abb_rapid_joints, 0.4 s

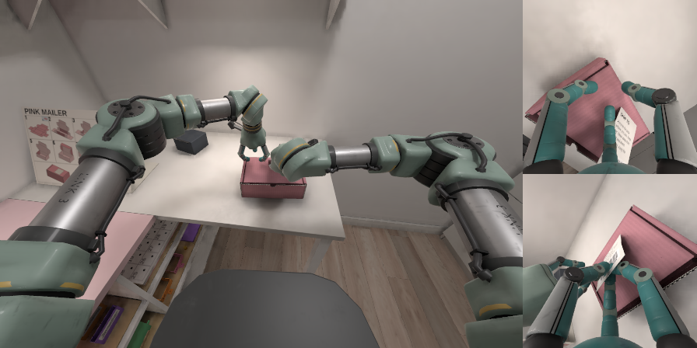R joints 93 24 -95 116 69 -102 -57, 601 -41 147, 80 7 -60, -60 -6 -80, 0, tips 0 -8 146, 5 4 146, -6 4 147. L joints 100 11 -103 65 -117 89 30, 670 56 113, 31 0 -95, 95 1 31, 41, tips 0 28 147, 25 -15 147, -25 -15 146. Torso joints 254. Base. Camera 111 3 517, 74 3 -67, 5 -100 0
T_ROB_R: MoveAbsJ [93.0,23.6,-95.3,115.8,68.6,-101.9,-56.6], vmax, fine, tool0;
T_ROB_R: g_MoveTo 0.0;
T_ROB_R: Set_thumb [0.0,-7.8,146.1];
T_ROB_R: Set_index [5.3,3.7,145.8];
T_ROB_R: Set_middle [-5.7,3.5,146.7];
T_ROB_L: MoveAbsJ [100.4,10.9,-102.5,64.9,-117.3,88.5,29.6], vmax, fine, tool0;
T_ROB_L: g_MoveTo 41.1;
T_ROB_L: Set_thumb [0.0,28.0,146.8];
T_ROB_L: Set_index [24.8,-14.6,147.3];
T_ROB_L: Set_middle [-24.9,-14.7,146.5];
Set_torso [254.0];
Set_base [0.0,0.0,0.0];

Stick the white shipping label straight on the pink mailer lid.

T_ROB_R: MoveAbsJ [90.5,21.5,-97.8,118.1,61.4,-110.6,-45.9], vmax, fine, tool0;
T_ROB_R: g_MoveTo 2.3;
T_ROB_R: Set_thumb [0.0,3.8,139.9];
T_ROB_R: Set_index [-9.0,-5.2,135.5];
T_ROB_R: Set_middle [10.4,-6.5,135.3];
T_ROB_L: MoveAbsJ [101.0,9.6,-102.4,62.7,-116.6,89.3,28.1], vmax, fine, tool0;
T_ROB_L: g_MoveTo 41.5;
T_ROB_L: Set_thumb [0.0,27.9,146.5];
T_ROB_L: Set_index [24.8,-14.4,147.0];
T_ROB_L: Set_middle [-25.0,-14.4,146.2];
Set_base [-0.1,0.0,0.0];
